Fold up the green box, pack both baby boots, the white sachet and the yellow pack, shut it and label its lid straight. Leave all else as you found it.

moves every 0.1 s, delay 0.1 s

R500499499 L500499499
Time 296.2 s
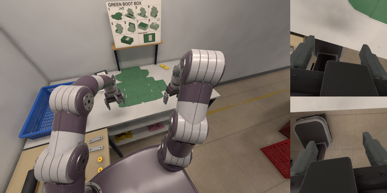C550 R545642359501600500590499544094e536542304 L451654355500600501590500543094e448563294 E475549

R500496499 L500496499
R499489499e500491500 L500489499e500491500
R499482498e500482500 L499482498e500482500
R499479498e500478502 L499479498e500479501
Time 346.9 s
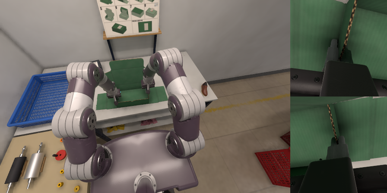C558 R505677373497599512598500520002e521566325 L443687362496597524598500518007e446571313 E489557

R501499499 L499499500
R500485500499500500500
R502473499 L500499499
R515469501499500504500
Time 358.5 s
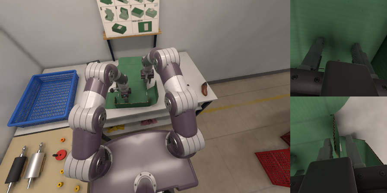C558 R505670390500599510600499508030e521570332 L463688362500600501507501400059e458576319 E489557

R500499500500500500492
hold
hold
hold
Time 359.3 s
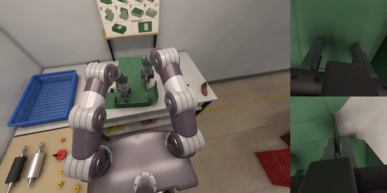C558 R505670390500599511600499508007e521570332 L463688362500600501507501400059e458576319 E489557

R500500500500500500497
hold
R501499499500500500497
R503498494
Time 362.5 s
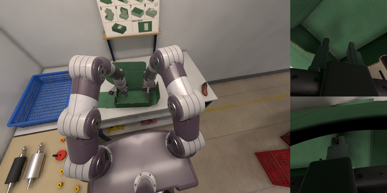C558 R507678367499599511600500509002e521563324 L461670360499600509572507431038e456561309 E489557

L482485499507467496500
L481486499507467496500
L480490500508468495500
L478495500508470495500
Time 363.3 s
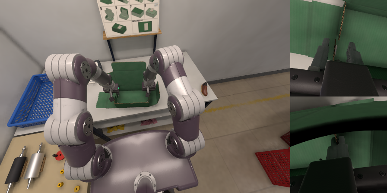C558 R507678367500599511600499509002e521563324 L444669360497596529600501507038e447555303 E489557

L499542505
L500532503
L500517501
hold
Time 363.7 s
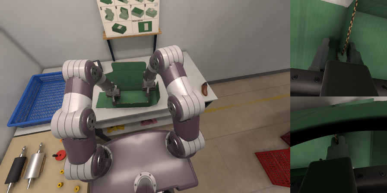C558 R507678367500599511600499509002e520563324 L443684362497596529600501508038e446567311 E489557

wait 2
L501500500
hold
R501502498499500500490 L501500501500501500500
L501499504500502500500
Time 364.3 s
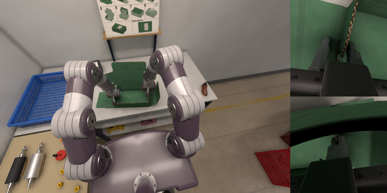C558 R507678367500599511600499509002e520563324 L444685362497595530600501508038e446568312 E489557

Re500502501 L501499504e499499508
L501499502
L501500500501501500462
hold
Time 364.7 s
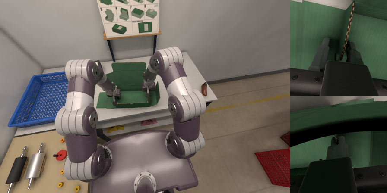C558 R507679367500599511600499509002e521564324 L444686364498595530600501506038e446569314 E489557

L500499499500500500500
hold
hold
hold
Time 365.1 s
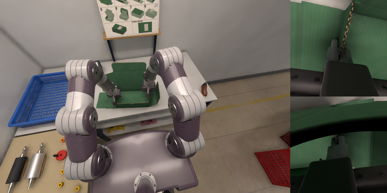C558 R507679367500599511600499509002e521564324 L444686364498595530600501505007e446569314 E489557

R501502498500500499526 L500500500499500500500
L499501500497500500500
R501496498 L499501501497500500500
R500481499
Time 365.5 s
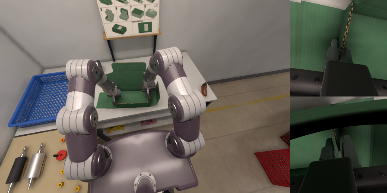C558 R507679367500599511600499509028e520564324 L444686364498596529600500505007e446569315 E489557

R499465499
R499453499
R506450498500500503534
R519456497500500508500
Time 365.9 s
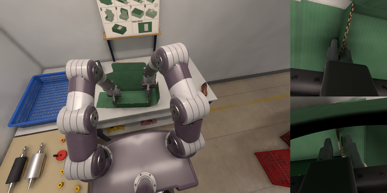C558 R507666367500599512600499509028e522556318 L444686364498596528600500505007e446569315 E489557

R533467497501499514500
R544481496502499518500
R550494496503499520500
R551502496503499520500
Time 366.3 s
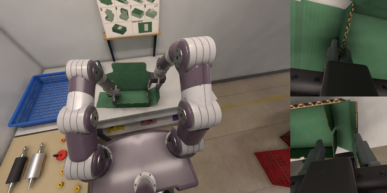C558 R519653366482598513598516510062e536547309 L444686364498596528600500505007e446569315 E489557

R543514498503498517500
R529529499502498514500
R516537499500498509500
R505532499500499504500
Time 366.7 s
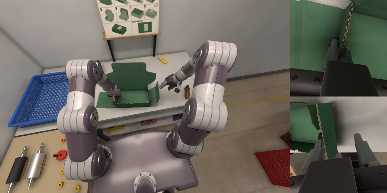C558 R537659365457589515590541513062e552553314 L444686364498596528600500505007e446569315 E489557

R499520499
R498508498500500500500
hold
hold
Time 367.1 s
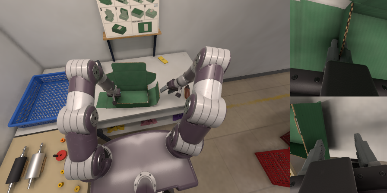C558 R538668365453587514588545514062e555560319 L444686364498596528600500505007e446569315 E489557

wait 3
R499499499
hold
R499499499
hold
R499499499
R497500499
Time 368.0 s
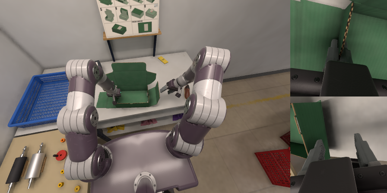C558 R538668364453587514588545513062e555560319 L444686364498596528600500505007e446569315 E489557

R487501498500500502500
R476502498500500504500e492502506 Le500502500
R470500498500499505500e490501506
R469496498500499506500
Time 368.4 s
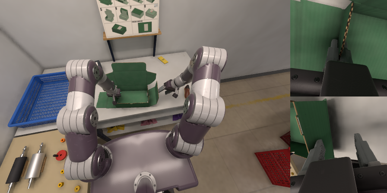C558 R531669364450585514586548513062e553560320 L444686364498596528600500505007e446569315 E489557

R468496498500499507500
R467499498500499508500
R468503498500498507500
R470505498500499505500
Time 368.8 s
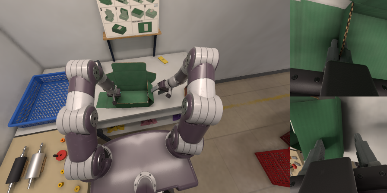C558 R518668364442580513581557515062e548561321 L444686364498596528600500505007e446570315 E489557

R471504497
R471503497
R475503497501500498500
R481504497501501493500
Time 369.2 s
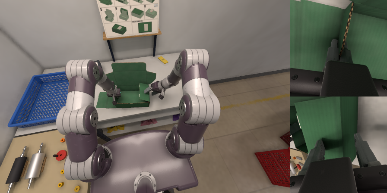C558 R506670363439579512579559515062e542564322 L444686364498596528600500505007e446569315 E489557

R489504496500503483500
R496503497500504475500
R499501499501503481500
R500500500
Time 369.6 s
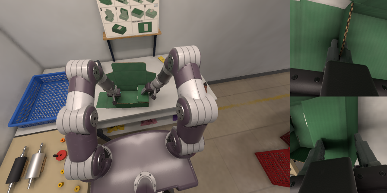C558 R502672362461591515592537512062e532560320 L444686364498596528600500505007e446570315 E489557

hold
hold
R502505498500502492495
R503509498499503485500
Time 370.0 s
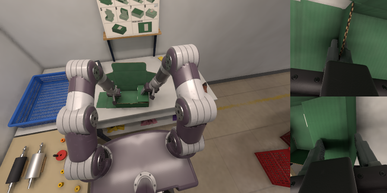C558 R502672362465592516594534511062e530558319 L444686364498596528600500505007e446570315 E489557

R503511497499503482487
R504512498500503483500
R505513498500502486500
R505514499502502488487
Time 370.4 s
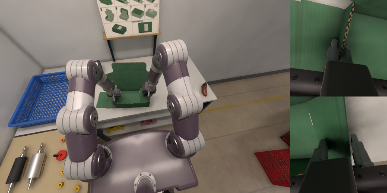C558 R504676362488598516599511507048e522557322 L444686364498596528600500505007e446569315 E489557

R504516500504502490500
R502517501506502493494
R502512501509501497500
R501509500511500499500e503516479 Le500501501
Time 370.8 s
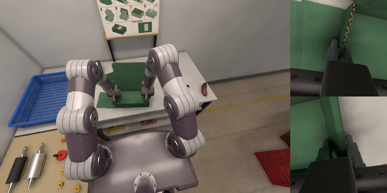C558 R505682362500597522600499505031e516562324 L444686364498596528600500505007e446569315 E489557

R502508499511500500495
R503506500512500500500
R505507499513500499490
R506507498509501499500
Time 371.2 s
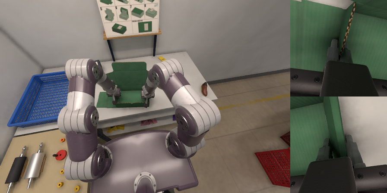C558 R505683363498592539600500505030e520568313 L444685365498596527600500505007e446569315 E489557

R507506498
R507506498
R508505498500500496490
R508504498
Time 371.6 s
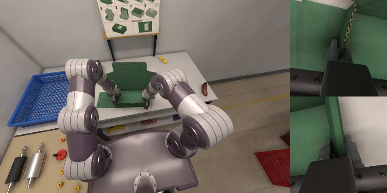C558 R505683363496590544600502505028e523572305 L444685364498596527600500505007e446569315 E489557

hold
hold
hold
hold
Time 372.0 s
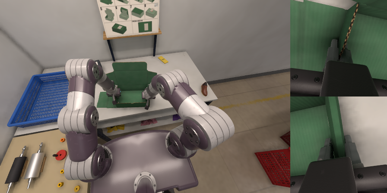C558 R506683363496589545600502505027e524572305 L444685364498596528600500505007e446569315 E489557

R504501498
R503499498499501497490
R502498499
R502498499500500497500
R503499499
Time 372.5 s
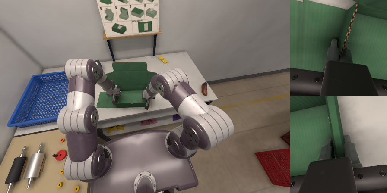C558 R506683362496590544600502505023e523571305 L444685364498596528600500505007e446569315 E489557

R503500499
R503501499500500498492
R502500499500500498504
R502500499500500498505
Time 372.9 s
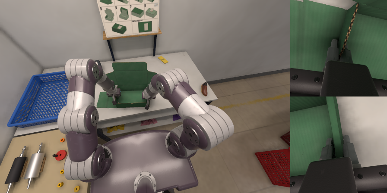C558 R506683362497590544600501505020e524571304 L444685364498596527600500505007e446569315 E489557

R501500499500500498490
R501500499500500499490
R501500499500500498491
R500501500500500498492
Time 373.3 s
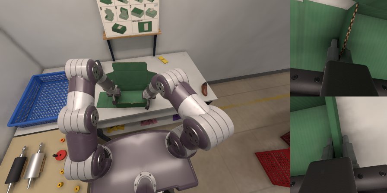C558 R507683362497590544600501505017e523571304 L444685364498596528600500505007e446569315 E489557

R500503500500500498492
hold
hold
hold
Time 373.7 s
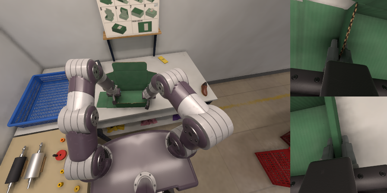C558 R507683362498590544600500505016e523571305 L444685364498596528600500505007e446569315 E489557

hold
R500499500500500500500
hold
hold
hold
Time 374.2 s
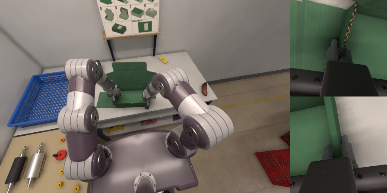C558 R507683362497590544600501505015e523571305 L444685364498596528600500505007e446569315 E489557

hold
R500500499500500499514
R500500499500500499509
hold
hold
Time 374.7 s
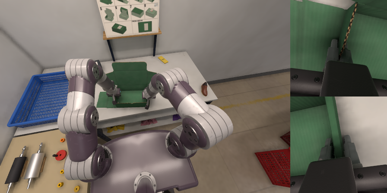C558 R507683362498590544600500505024e523571305 L444685364498596528600500505007e446569315 E489557

hold
R501504498
R501508498500500499500
R501506499
